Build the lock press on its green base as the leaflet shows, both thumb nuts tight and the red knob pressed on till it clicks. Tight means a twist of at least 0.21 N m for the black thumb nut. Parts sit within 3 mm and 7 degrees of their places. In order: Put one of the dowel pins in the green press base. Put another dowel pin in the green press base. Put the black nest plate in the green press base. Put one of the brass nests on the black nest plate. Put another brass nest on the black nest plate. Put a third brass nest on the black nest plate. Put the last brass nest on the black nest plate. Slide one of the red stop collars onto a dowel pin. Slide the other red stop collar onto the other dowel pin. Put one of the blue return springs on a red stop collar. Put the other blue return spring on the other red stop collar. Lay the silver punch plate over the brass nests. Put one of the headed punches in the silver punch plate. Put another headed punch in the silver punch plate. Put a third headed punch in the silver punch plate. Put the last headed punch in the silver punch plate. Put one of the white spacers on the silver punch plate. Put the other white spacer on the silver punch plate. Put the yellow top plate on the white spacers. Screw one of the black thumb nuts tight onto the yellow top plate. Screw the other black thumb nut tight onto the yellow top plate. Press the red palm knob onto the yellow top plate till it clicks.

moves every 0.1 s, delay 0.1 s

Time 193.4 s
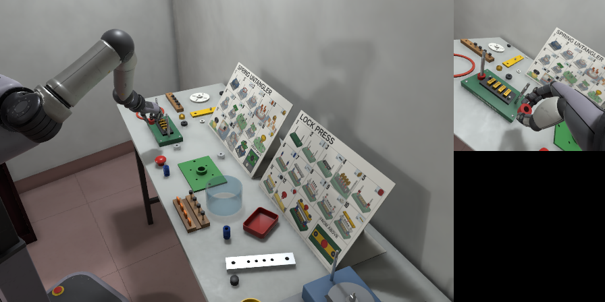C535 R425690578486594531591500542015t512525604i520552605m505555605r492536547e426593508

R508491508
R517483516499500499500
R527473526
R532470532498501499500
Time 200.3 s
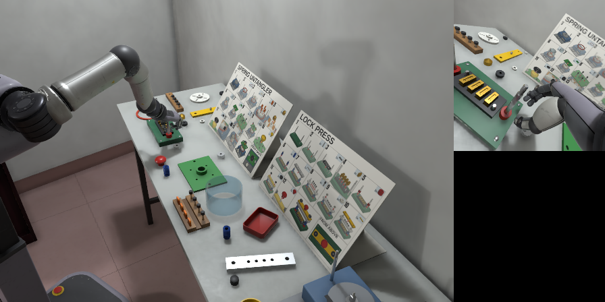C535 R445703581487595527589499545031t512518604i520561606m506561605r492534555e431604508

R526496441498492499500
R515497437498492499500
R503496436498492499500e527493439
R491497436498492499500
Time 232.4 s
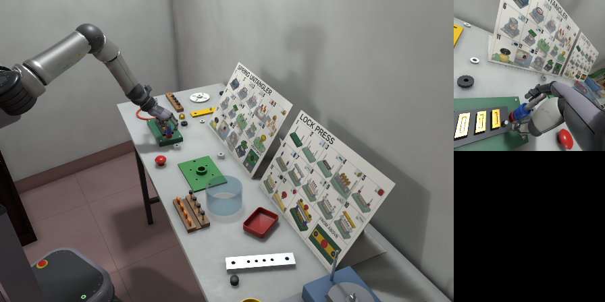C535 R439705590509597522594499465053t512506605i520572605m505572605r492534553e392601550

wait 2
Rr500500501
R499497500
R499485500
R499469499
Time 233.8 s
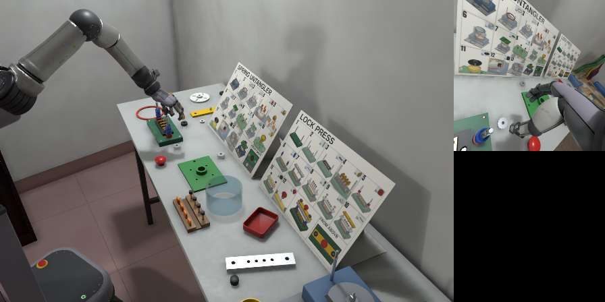C535 R451686572507599513584501446054t513505605i520573605m505573605r492534555e399589535

R516514474497509502500
R508508487
R502503495
hold
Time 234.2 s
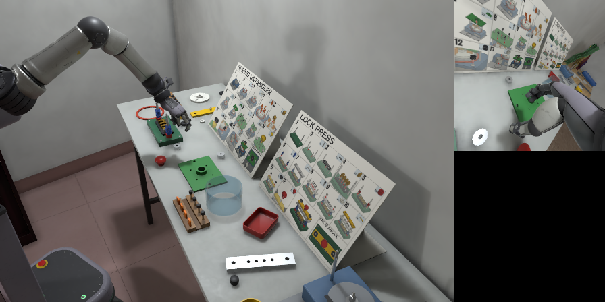C535 R456690566506599510580501440054t513505605i520573605m505573605r492534555e402592534

hold
hold
B501498497
B505491488
B510481474
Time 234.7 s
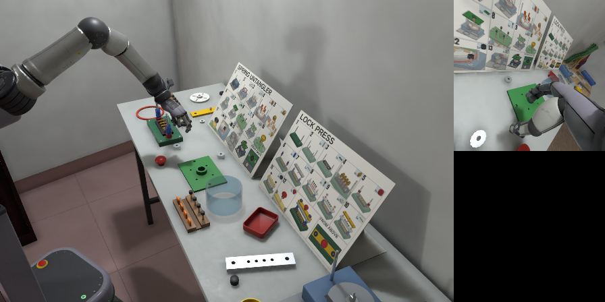C535 R457690564507599510579500438054t513505605i520573605m505573605r492534555e404592533

B515469458
B519460445
B523452435
B525446427
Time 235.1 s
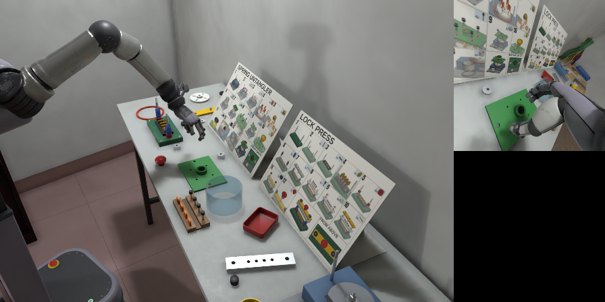C535 R481690538508599509569501428054t513505605i520573605m505573605r492534555e423592515

B526443423
B525443423
B525445426
B523450431
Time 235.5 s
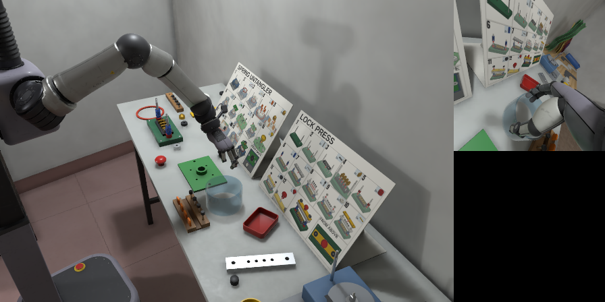C535 R508691493509599507552501414054t513505605i520573605m505573605r492534555e446592484

B520457440
B516466453
B512476467
B507488482
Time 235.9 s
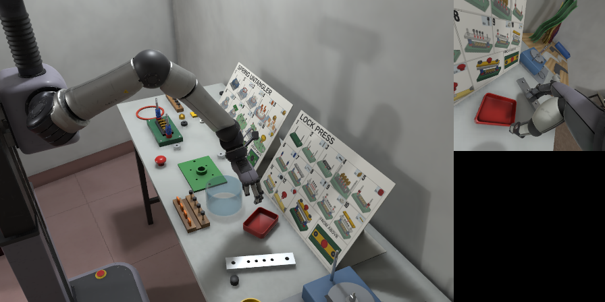C535 R520691461510599506539501408054t513505605i520573605m505573605r492534555e458592461

hold
hold
hold
hold
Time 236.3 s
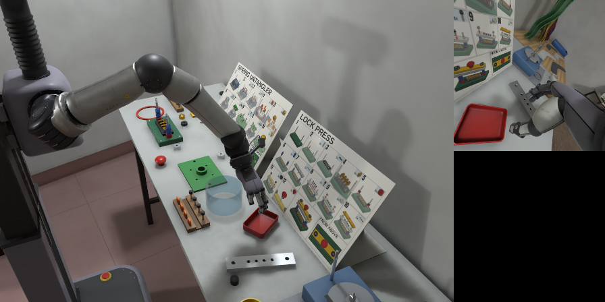C535 R520690460511599505538501408054t513505605i520573605m505573605r492534555e458592460

hold
hold
hold
R499500499500501500500
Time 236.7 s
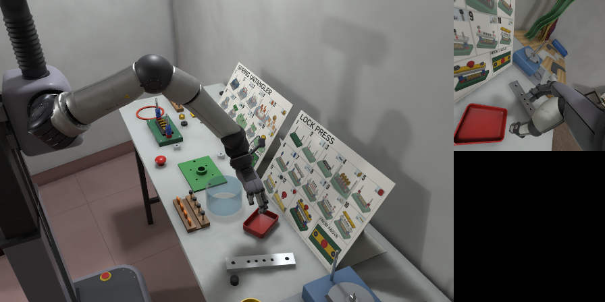C535 R520690460510599505538501408054t513505605i520573605m505573605r492534555e458592460

R500506487500504501500
R501514473499508503500
R502522458498512505500
R503528448498515506500
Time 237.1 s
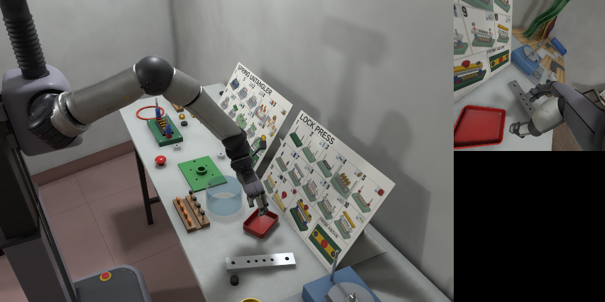C535 R521694453508600504532501405054t513505605i520573605m505573605r492534555e460596457

R503530442498517507500
R503532442498518506500
R502534454498514505500
R501535468498510503500
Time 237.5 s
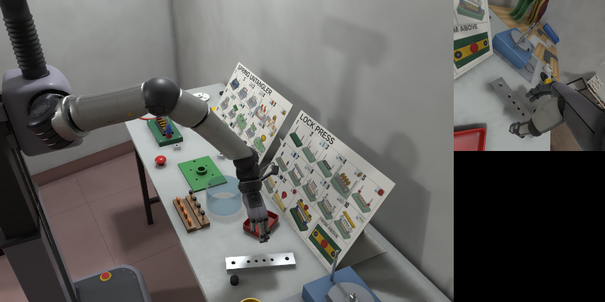C535 R522703437502600501516501401054t513505605i520573605m505573605r492534555e464608450

R500526484
R499515493
hold
hold
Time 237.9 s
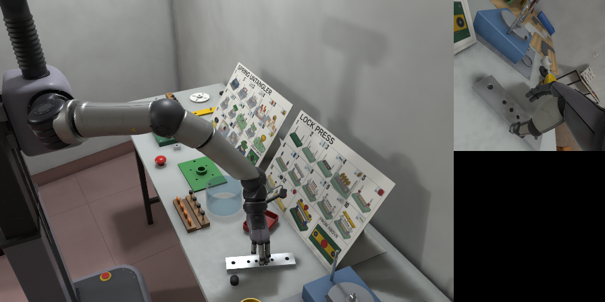C535 R522711431500600500509500400054t513505605i520573605m505573605r492534555e465616449

hold
hold
hold
R499507501
R499514501
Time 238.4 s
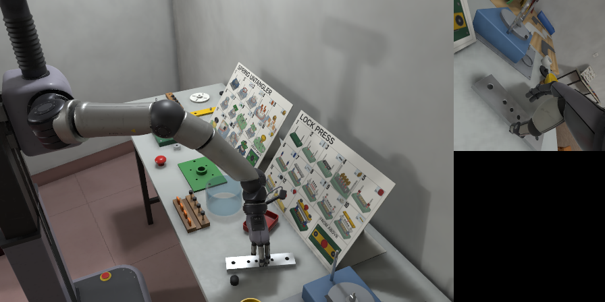C535 R522712431500600500509500400054t513505605i520573605m505573605r492534555e465616449

R498520500
R499519500
R499516500
R499513501
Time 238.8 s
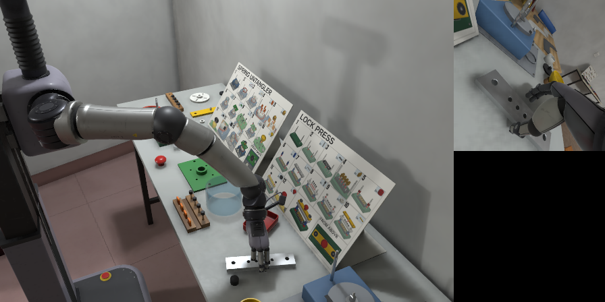C535 R522718431500600500509500400054t513505605i520573605m505573605r492534555e465622450

hold
hold
hold
hold
hold
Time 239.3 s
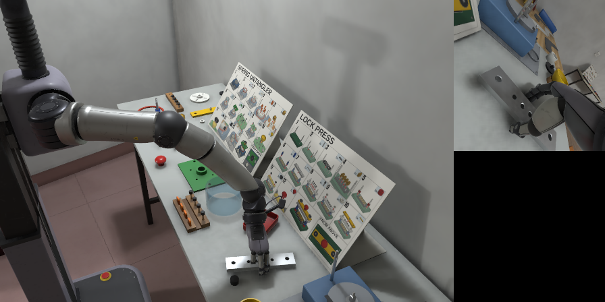C535 R522720431500600500510500400054t513506605i520572605m505573605r492534555e465624450

Rt500503500i500496500m500496500
Ri500495500m500495500
Rt500503500i500495500
Rt500504500i500495500m500495500
Ri500495500m500495500
Rt500503500i500495500m500495500
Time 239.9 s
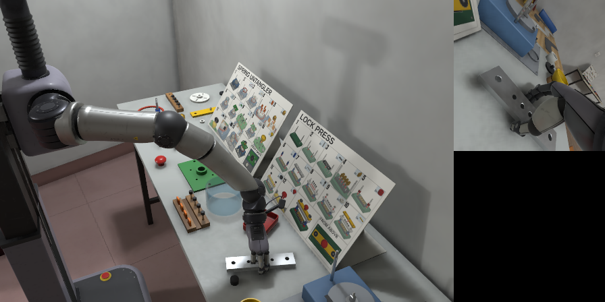C535 R522720431500600500510500400045t513509605i520566605m505568605r492534555e465624450

Rt500504500i500495500m500495500
Rt500504500i500495500m500495500
Rt500504500i500501500m500495500
Rt500501500i500499500m500499500
Rt500508499i500496499m500497499r500500499
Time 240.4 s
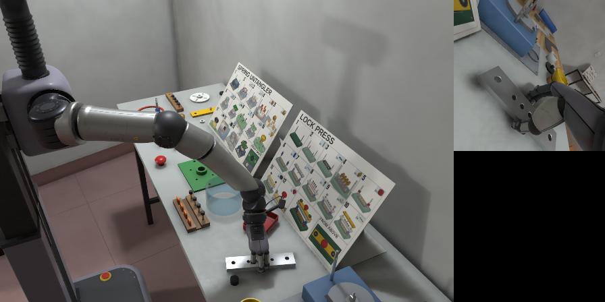C535 R522720431500600500509500400037t513512605i520562605m505562605r492534555e465624450

Rt501516497i499492499m500494498r500500497
Rt501521495i499490498m500490497
R499498500i499490498
R499494500t501521496i499488498m499489497r500500498
R499481501r500500498
R498468502500499500500r500500498e498469498
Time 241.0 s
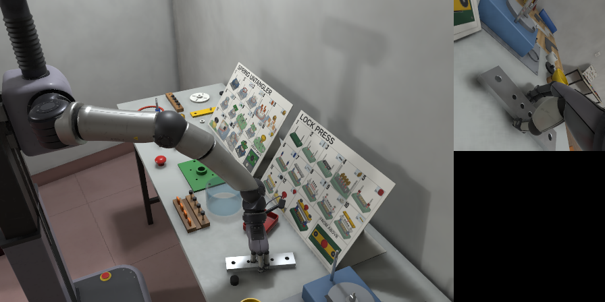C535 R522720431500600500510500400034t513514604i520561605m505561605r492534552e465622450

R495456508500493500500e496454499
R491452513500485500500t502521495r500500498
R489451518500479500500
R487452520500476500500
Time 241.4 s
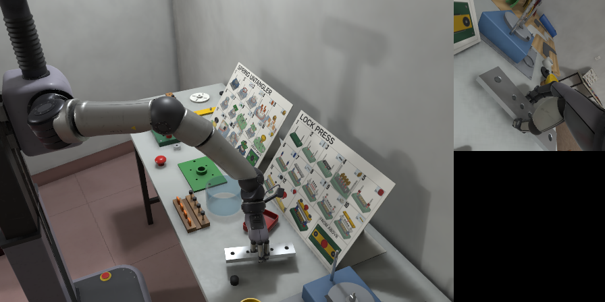C535 R521707433500600500519500402034t513514605i520561606m505561605r492534550e463607450

R486453522500475500500r500501498
R486453522500474500500
R486453522500474500500
R486454522500474500500
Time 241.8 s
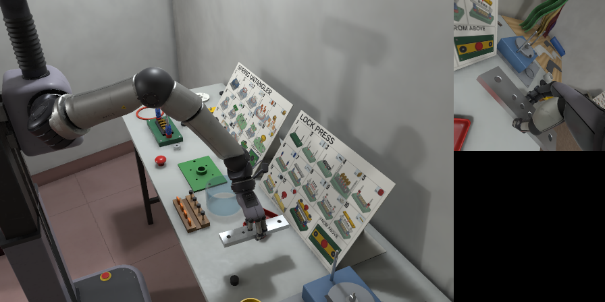C535 R517693440500600500545500411034t513514605i520561606m505561605r492535548e457590449

R486455522500475500500i499489497r500501499e473459497
R487459520500477500500
R491470515500484500500
R494483508
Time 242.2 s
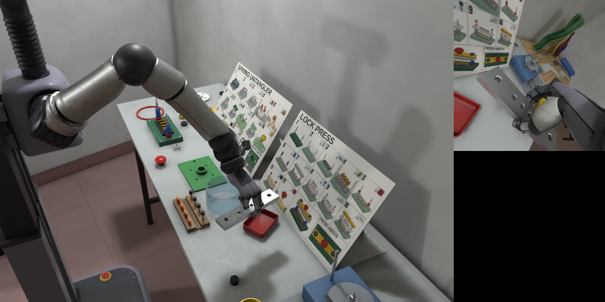C535 R513678447501600500569500427034t513514605i520561605m505561605r492536547e449578448

hold
hold
R499498501
hold
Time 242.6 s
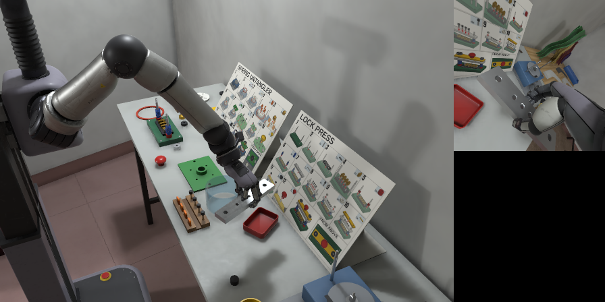C535 R513677448500600500571500429034t513514605i520561605m505561605r492536547e448577447

hold
hold
R499498501
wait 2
B500502502
B499509507
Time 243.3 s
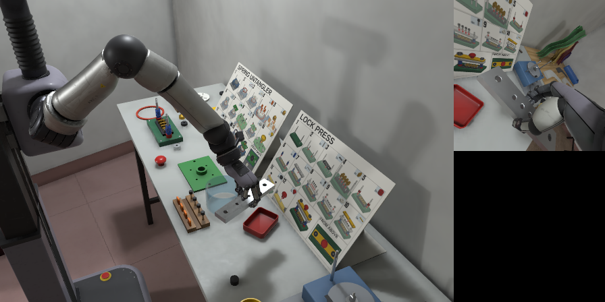C535 R513677448500600500571500429034t513514605i520561605m505561605r492536547e448577448

R498498502 B499520515
R497497504499500500500 B498531524
B497541533
B495550540
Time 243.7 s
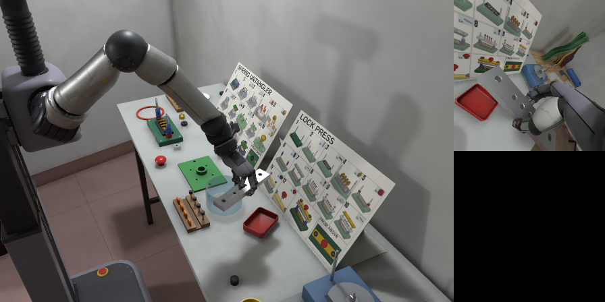C535 R508677472500600500576500435034t513514605i520561605m505561605r492536547e444577463

B495557545
B494563550
B493567554
B492571556
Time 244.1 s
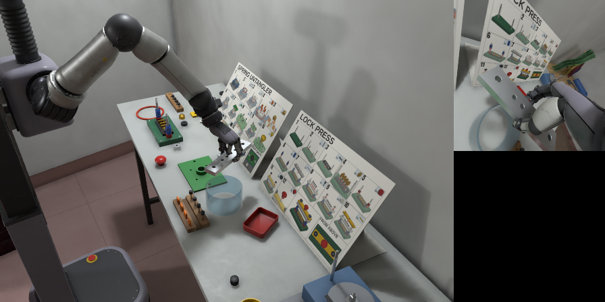C535 R495677516500600500585500447034t513514605i520561605m505561605r492536547e434577496

B493572557
B493571557
B493569556
B493565552
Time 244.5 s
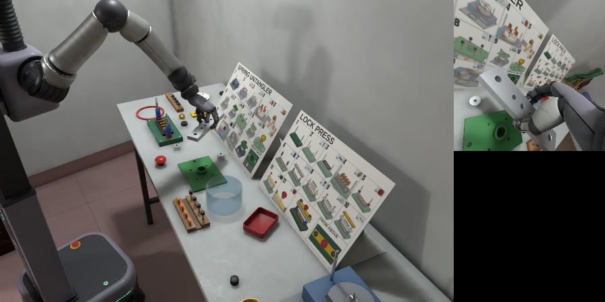C535 R476677557500600500591500459034t513514605i520561605m505561605r492536547e416577533

B494560548
B495552542
B496544536
B497535528
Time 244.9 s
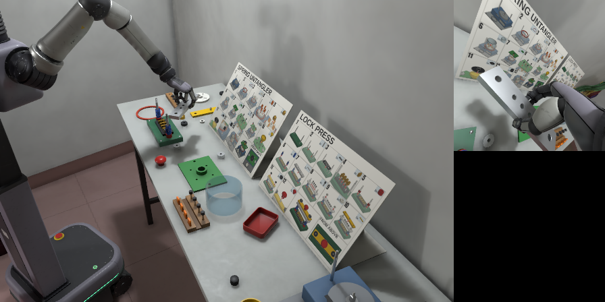C535 R452677592500600500596500472034t513514605i520561605m505561605r492536547e398577558

B499525520
B500514511
hold
hold
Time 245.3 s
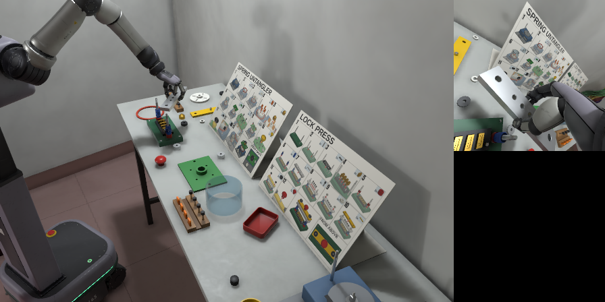C535 R447677599500600500597500475034t513514605i520561605m505561605r492536547e392577566

hold
hold
hold
R491498504500493500500
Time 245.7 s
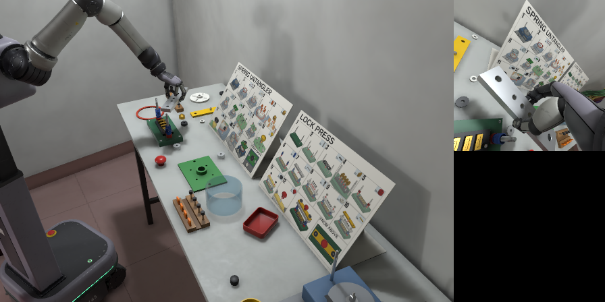C535 R448677599500600500597500474034t513514605i520561605m505561605r492536547e392577565

R487499506500485500500
R482500509500479500500
R479500510500477499500
R477500511500476500500
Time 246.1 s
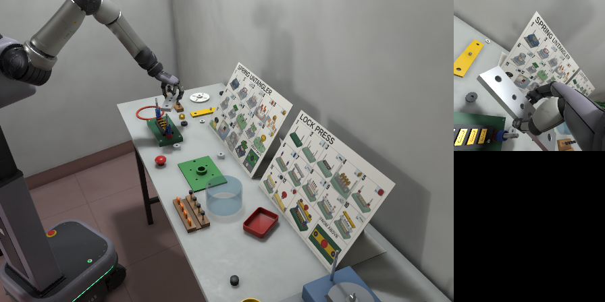C535 R443677601500600500600500493034t513514605i520561605m505561605r492536547e390575565

R477501511500476500500
R478501511500476500500
R479501511500476500500
R479501511500476500500t500521495
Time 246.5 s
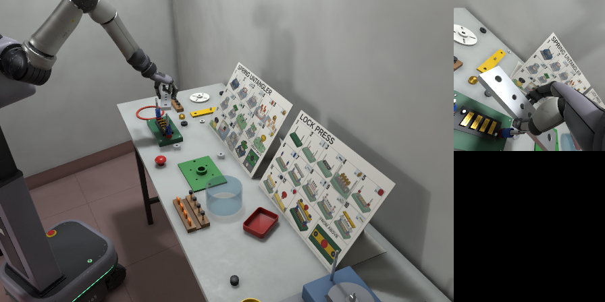C535 R436678605501600500597499522034t513514605i520561605m505561605r492536547e390574562

R479502510500477500500
R483510508501481500500
R488518505501487500500
R493518503
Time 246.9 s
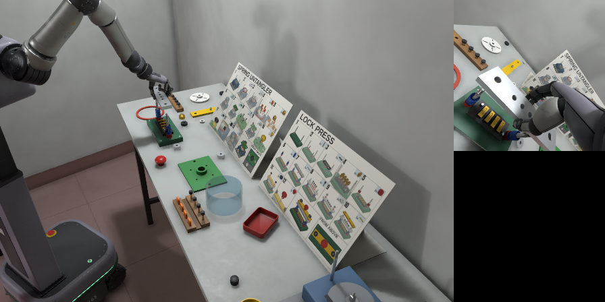C535 R431681607501600500592499540034t512514604i520561605m505561605r492536547e393576558

hold
R498503501
hold
Rt503521496m501490497
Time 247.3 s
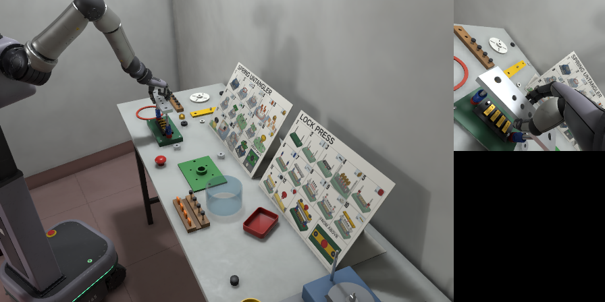C535 R431684608501600501591499542034t511514604i520561605m505561605r492536547e396578557

hold
hold
hold
hold
R499499500
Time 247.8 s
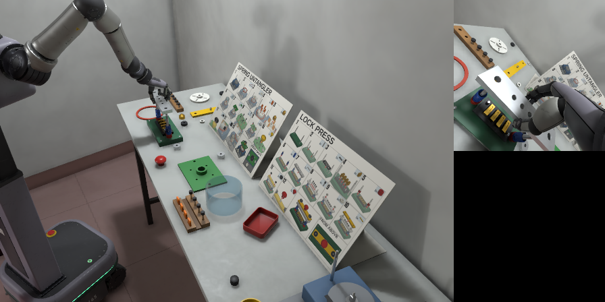C535 R431684607500600501591499542034t513513605i520561605m506561605r492536547e396578557

R499502501499501499500
R500504501
R500506501498502500500
R500506501499502500500
R500506501
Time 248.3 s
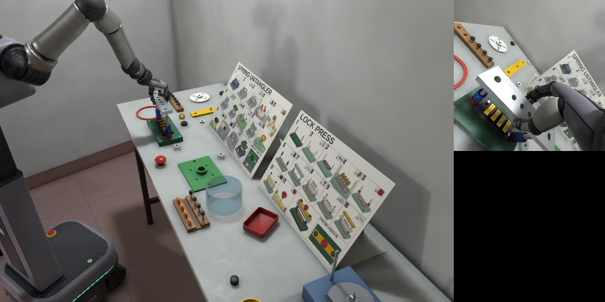C535 R431686608501600499591500541034t513513605i520561605m506561605r492536547e396580559

R499506500
R499506500
R499506500
R499506500
